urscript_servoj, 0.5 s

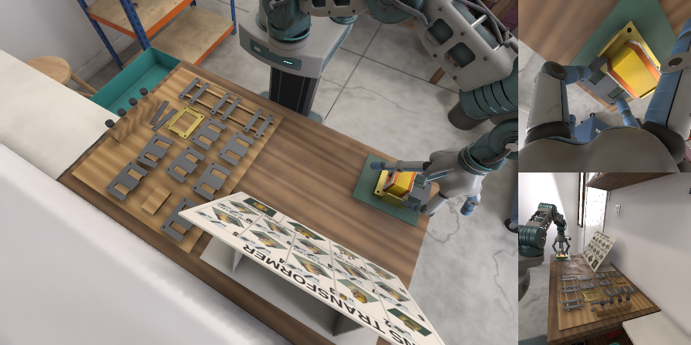R joints -34 -36 55 61 -1 64 -111, 367 574 52, 0 0 -100, -100 -4 0, 72, tips 0 -44 157, 127 0 135, 0 46 158, -103 0 152. Torso joints 591. Base. Camera 758 335 617, -37 -21 -91, -51 86 1
servoj([-0.5980, -0.6286, 0.9541, 1.0626, -0.0120, 1.1215, -1.9437])
rq_move(141)
set_thumb([0.000, -0.044, 0.157])
set_index([0.127, 0.000, 0.135])
set_middle([0.000, 0.046, 0.158])
set_ring([-0.103, 0.000, 0.152])
set_torso([0.591])
set_base([0.000, 0.000, 0.0000])

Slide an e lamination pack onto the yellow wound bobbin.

servoj([-0.5577, -0.6712, 0.9187, 1.1327, -0.0103, 1.0866, -1.9430])
rq_move(165)
set_thumb([0.000, -0.013, 0.146])
set_index([0.128, 0.000, 0.134])
set_middle([0.000, -0.003, 0.133])
set_ring([-0.102, 0.000, 0.152])
set_base([0.000, 0.000, -0.0003])
